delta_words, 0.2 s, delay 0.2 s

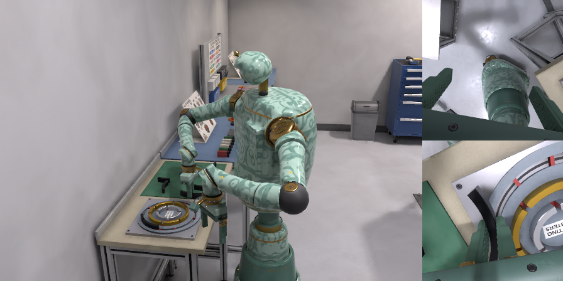R -122 877 1638, 0 100 0, -34 0 -94, 12. L -14 781 1178, 0 100 0, -52 0 86, 110. Base. Camera 1804, -1 35 94, 100 3 0

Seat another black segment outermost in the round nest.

R left 3 up 1 near 79 ccw 28 close 12 L right 0 tipaway 0
